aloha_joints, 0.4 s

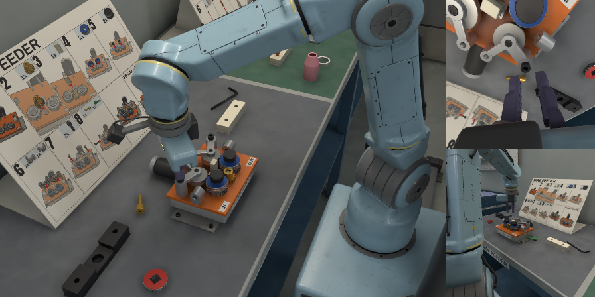R joints -61 13 -33 103 -15 78 139, 415 239 107, 0 0 -100, -71 71 0, 18. Torso joints 356. Camera 64 773 698, 32 -68 -66, -91 -41 -3
[-1.067, 0.226, -0.569, 1.800, -0.253, 1.364, 2.428, 0.25, 0.356]

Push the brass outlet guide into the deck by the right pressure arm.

[-0.939, 0.243, -0.418, 1.761, -0.283, 1.372, 1.644, 0.33, 0.356]
